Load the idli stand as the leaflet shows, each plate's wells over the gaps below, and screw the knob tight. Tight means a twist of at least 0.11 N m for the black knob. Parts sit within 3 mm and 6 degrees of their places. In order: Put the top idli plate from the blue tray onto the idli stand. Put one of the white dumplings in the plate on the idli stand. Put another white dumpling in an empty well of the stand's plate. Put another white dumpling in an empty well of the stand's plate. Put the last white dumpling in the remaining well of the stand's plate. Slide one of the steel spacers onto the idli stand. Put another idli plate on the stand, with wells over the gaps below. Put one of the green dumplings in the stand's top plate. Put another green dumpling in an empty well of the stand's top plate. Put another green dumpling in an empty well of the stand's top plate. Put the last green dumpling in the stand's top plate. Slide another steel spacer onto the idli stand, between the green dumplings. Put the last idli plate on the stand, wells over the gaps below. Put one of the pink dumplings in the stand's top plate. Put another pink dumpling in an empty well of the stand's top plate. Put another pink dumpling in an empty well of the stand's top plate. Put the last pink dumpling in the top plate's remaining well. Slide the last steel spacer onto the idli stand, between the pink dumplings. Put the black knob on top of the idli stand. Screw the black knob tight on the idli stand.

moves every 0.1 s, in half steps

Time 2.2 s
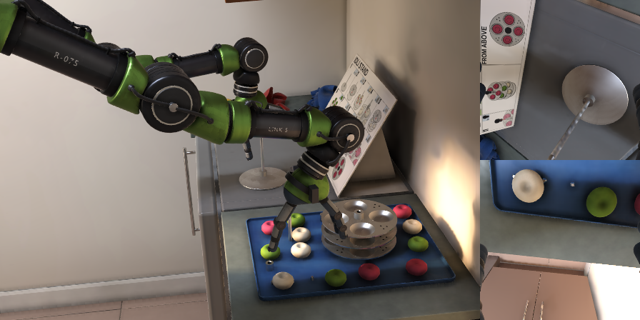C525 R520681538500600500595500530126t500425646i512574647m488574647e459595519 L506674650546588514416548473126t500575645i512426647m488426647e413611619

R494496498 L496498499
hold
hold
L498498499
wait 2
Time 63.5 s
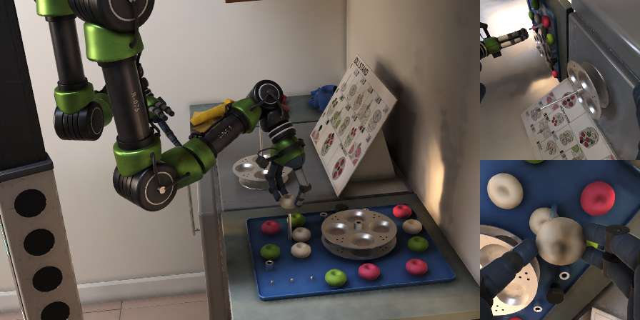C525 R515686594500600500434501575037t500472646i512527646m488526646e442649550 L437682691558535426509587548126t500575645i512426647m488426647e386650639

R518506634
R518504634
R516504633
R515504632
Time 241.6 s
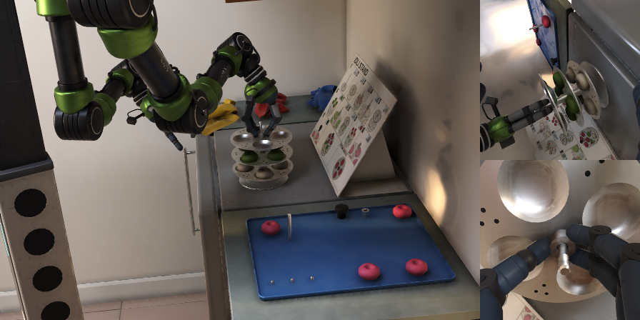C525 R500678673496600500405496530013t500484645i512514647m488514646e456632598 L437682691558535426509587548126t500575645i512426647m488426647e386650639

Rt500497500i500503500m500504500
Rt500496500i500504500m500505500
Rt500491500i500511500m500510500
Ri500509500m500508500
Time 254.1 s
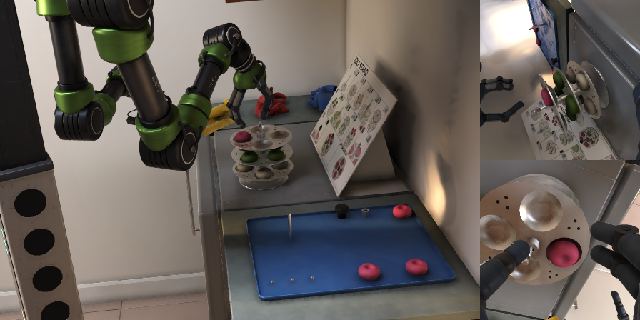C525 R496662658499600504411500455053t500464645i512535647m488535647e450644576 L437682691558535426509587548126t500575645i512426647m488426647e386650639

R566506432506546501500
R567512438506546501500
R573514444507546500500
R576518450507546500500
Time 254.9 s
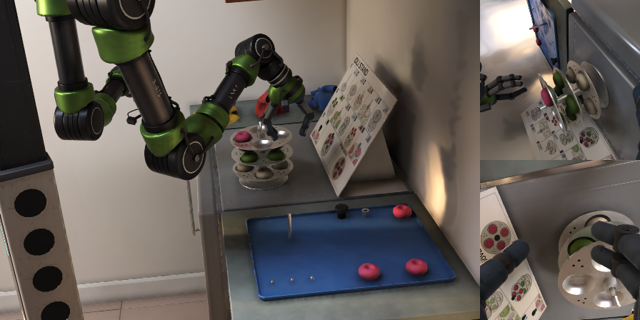C525 R519667642502599512400501504054t500464645i512535647m488535646e454645570 L437682691558535426509587548126t500575645i512426647m488426647e386650639

R578520451508550498500
R577522453508548498500
R579522454508548498500
R583524454505548499500
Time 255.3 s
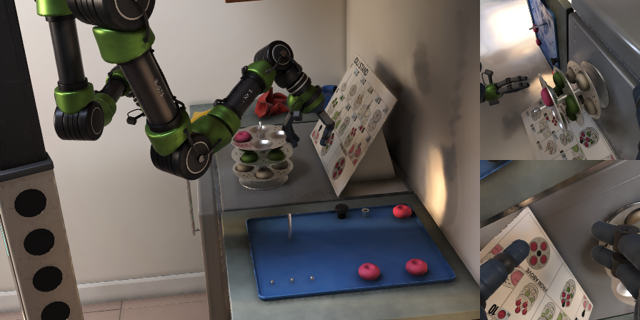C525 R531670635506599516405501530054t500464645i512535647m488535646e458644569 L437682691558535426509587548126t500575645i512426647m488426647e386650639

R589526453505550499500
R592530450505550499500
R596532448505550499500
R600534445504548498500
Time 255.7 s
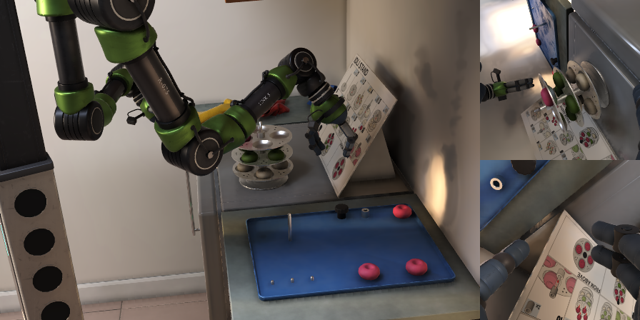C525 R546675627511598516416500554054t500464645i512535647m488535646e464642571 L437682691558535426509587548126t500575645i512426647m488426647e386650639

R604536446502548497500
R609538446501548498500t500499500i500501500m500501500
R612540445501548498500
R612540445501546498500
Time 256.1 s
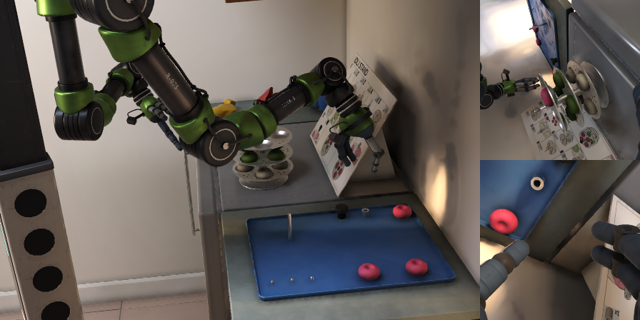C525 R563681619515598514433500574055t500464645i512535647m488535646e474638573 L437682691558535426509587548126t500575645i512426647m488426647e386650639

R606542447501542498500
R599544452498538499500
R582546460498532499500
R562548470498524499500
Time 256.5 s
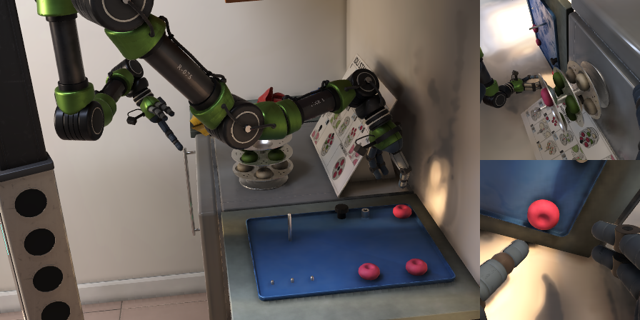C525 R579688612518598510450500587055t500463645i512536647m488535646e487629576 L437682691558535426509587548126t500575645i512426647m488426647e386650639

R537550480501516498500
R517554487
R504554493
R499552497
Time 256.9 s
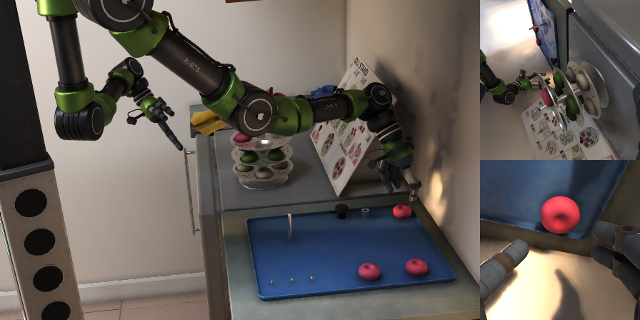C525 R584697609519598509457500590055t500463645i512536647m488535646e492624578 L437682691558535426509587548126t500575645i512426647m488426647e386650639

R498550499
R497548498
R498542499
R498532499
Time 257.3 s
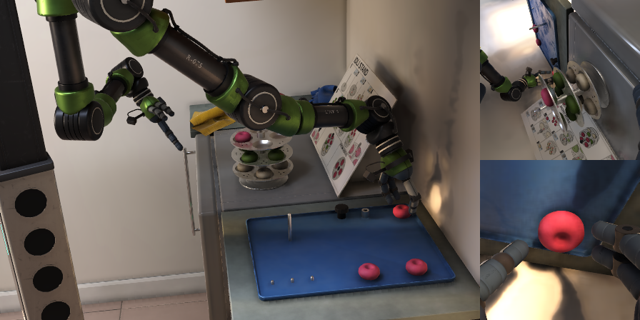C525 R584705609519598509457500590055t500463645i512536647m488535646e495621579 L437682691558535426509587548126t500575645i512426647m488426647e386650639

R498520499
hold
hold
hold
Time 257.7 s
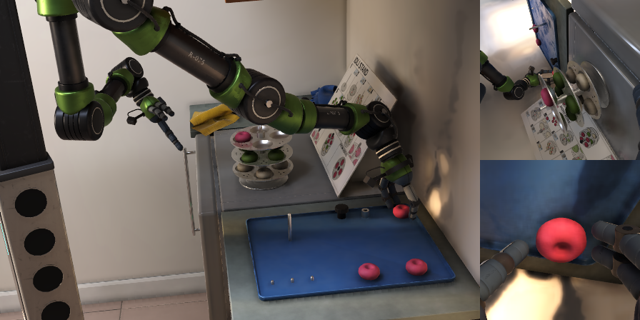C525 R584708610519598509457500590055t500463645i512536647m488535646e497619580 L437682691558535426509587548126t500575645i512426647m488426647e386650639

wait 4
R497496498
hold
hold
R497498498
hold
hold
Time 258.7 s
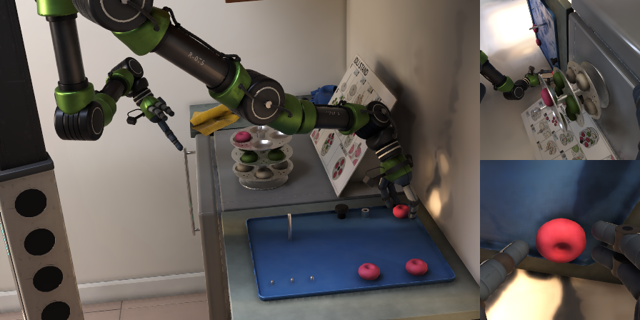C525 R584707610519598509457500590055t500463645i512536647m488535646e497620580 L437682691558535426509587548126t500575645i512426647m488426647e386650639

Rt500505500i500495500m500495500
R497500498
Rt500505500i500495500
Rt500505500i500494500m500495500
Rt500505500i500494500m500495500
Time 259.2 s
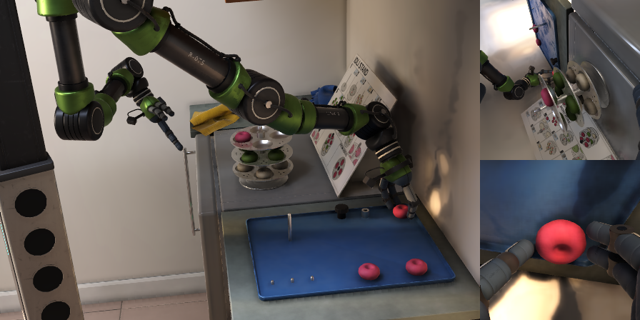C525 R584708610519598509457500590045t500469646i512530647m488531647e497620580 L437682691558535426509587548126t500575645i512426647m488426647e386650639

Rt500505500i500494500m500495500
Rt500505500i500494500m500495500
Rt500500499i500499500m500499500
Rt500503499i500497499m500498500
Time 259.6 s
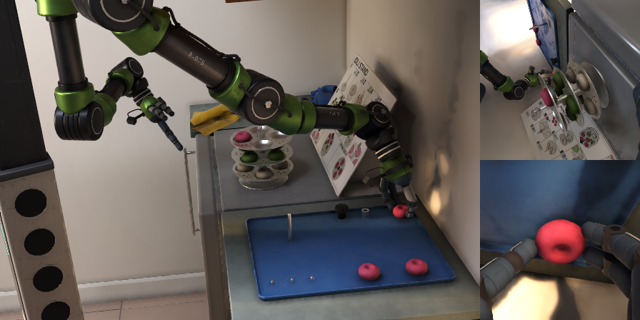C525 R584708610519598509457500590038t500471646i512526647m488527647e497620580 L437682691558535426509587548126t500575645i512426647m488426647e386650639

Rt500504498i500496498m500498499
Rt500505499
Ri500497499m500497499
hold
hold
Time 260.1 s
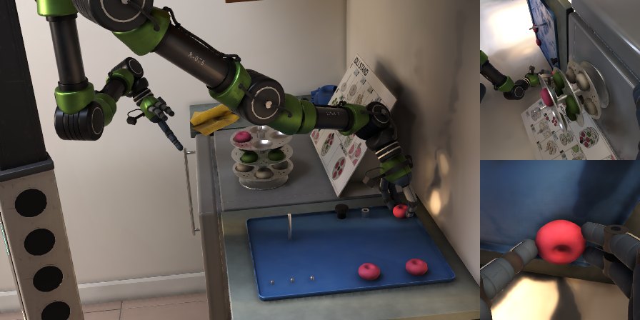C525 R584708610519598509457500590037t500472645i512526647m488527646e497620580 L437682691558535426509587548126t500575645i512426647m488426647e386650639

R497488498
R495478497
R491462495
R487446495
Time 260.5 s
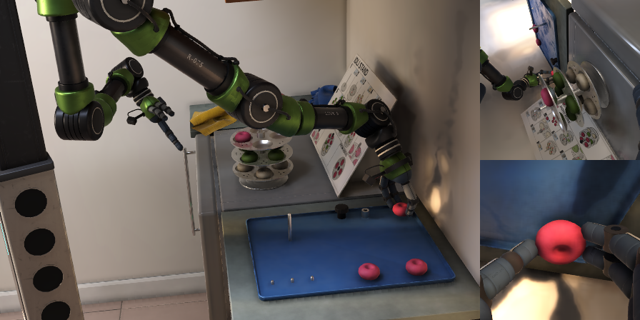C525 R584705609519598509457500590037t500472645i512526647m488527646e495622579 L437682691558535426509587548126t500575645i512426647m488426647e386650639

R473432498500498500500
R459424503500496500500
R441424514500492500500
R424428522500490500500
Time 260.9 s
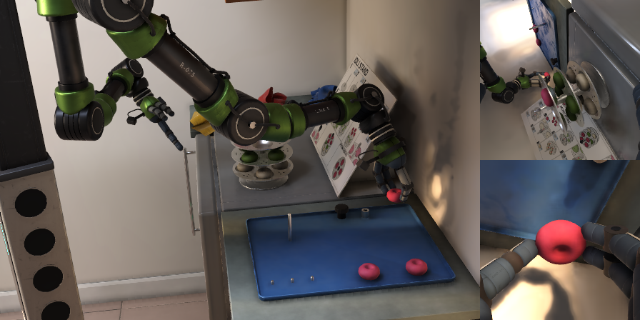C525 R579695610519598510455500589037t500472645i512526647m488527646e486630576 L437682691558535426509587548126t500575645i512426647m488426647e386650639

R408432534499486502500
R397436541499484502500
R389438546499482502500
R384440550500480500500
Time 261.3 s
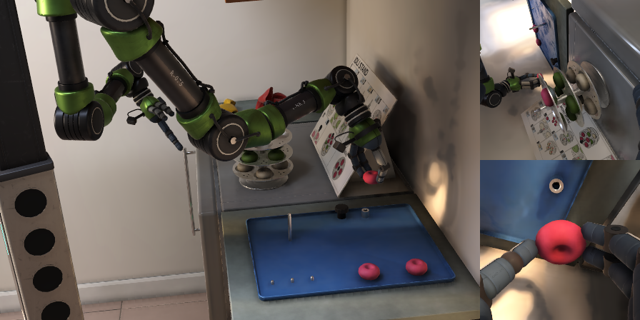C525 R564684616518598511448500586037t500472645i512526647m488527646e475637574 L437682691558535426509587548126t500575645i512426647m488426647e386650639

R386442555500480500500
R390446560499482502500
R398454570499484502500
R406460579501486503500
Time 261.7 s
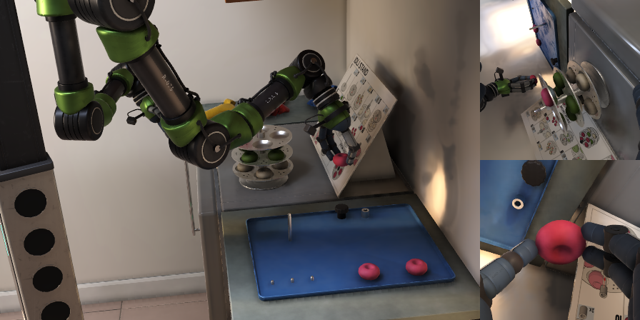C525 R547676625517598512440501580037t500472645i512526647m488527646e466641574 L437682691558535426509587548126t500575645i512426647m488426647e386650639

R415470589502488501500
R420474595502488501500
R426480600500490500500
R430484602499492502500
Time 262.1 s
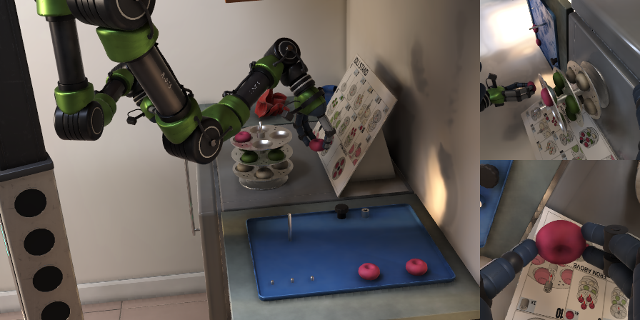C525 R534672640516598513435500576037t500472645i512526647m488527646e463640579 L437682691558535426509587548126t500575645i512426647m488426647e386650639

R435486601500492500500
R439490594
R444492586502496501500
R449492577
